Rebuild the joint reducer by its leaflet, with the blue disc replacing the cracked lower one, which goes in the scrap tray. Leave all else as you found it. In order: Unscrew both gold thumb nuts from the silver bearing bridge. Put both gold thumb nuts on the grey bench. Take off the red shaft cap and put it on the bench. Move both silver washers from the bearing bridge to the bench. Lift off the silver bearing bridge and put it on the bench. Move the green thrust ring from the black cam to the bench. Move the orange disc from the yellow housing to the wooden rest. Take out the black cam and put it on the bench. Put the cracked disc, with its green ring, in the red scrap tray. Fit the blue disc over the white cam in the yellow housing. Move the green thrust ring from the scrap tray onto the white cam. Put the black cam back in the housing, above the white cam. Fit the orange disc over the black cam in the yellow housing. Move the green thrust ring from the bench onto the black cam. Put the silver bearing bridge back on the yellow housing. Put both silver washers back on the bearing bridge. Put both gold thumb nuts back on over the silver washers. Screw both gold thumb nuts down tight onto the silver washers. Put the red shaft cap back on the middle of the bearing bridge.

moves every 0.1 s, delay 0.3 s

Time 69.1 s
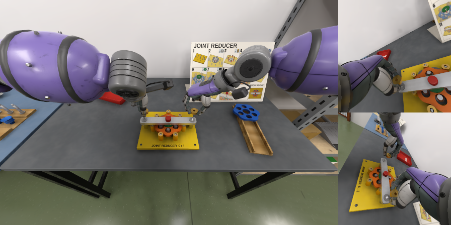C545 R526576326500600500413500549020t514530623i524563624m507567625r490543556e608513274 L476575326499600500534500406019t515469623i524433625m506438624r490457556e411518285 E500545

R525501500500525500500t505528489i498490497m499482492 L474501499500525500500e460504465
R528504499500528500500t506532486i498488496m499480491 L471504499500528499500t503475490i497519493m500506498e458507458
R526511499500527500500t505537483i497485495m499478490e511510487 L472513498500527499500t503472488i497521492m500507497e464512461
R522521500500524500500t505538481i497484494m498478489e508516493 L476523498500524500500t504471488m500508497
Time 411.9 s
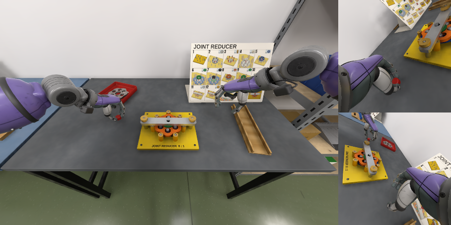C545 R557575332500600501429499570045t514517624i524577626m506577625r490540566e621519257 L443592335500600501451500413016t516468624i524438625m507437625r490458556e385535256 E500545

hold
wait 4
L505496500
L513491499
L525482495e505492510
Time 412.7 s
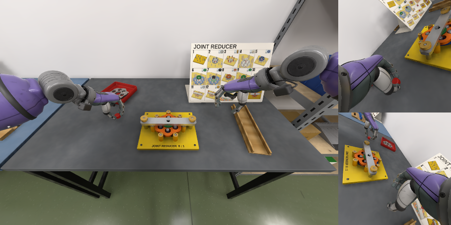C545 R557575332500600501429499570045t514517624i524577626m506577625r490540566e621519257 L443591335500600501451500413016t516468624i524438625m507437625r490458556e385535256 E500545

L537476492e509489517
Re500497499 L545476491t501482494i498509497r500499500
L550481491499500500500t501479493i498510497m499512496
L555487491t502477491i498511496m499513494
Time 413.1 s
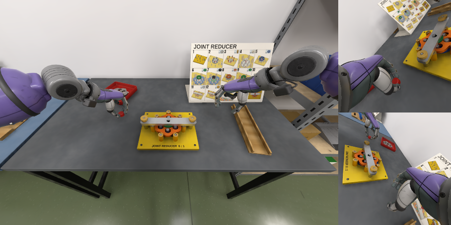C545 R557574331500600501429499570045t514517624i524577626m506577625r490540566e621519257 L453584334500600501451501413016t516468624i524438625m507437625r490458556e387531260 E500545

L559496490t502475490i498512496m499514494
L558498490
L556499490
L548503491e536499528
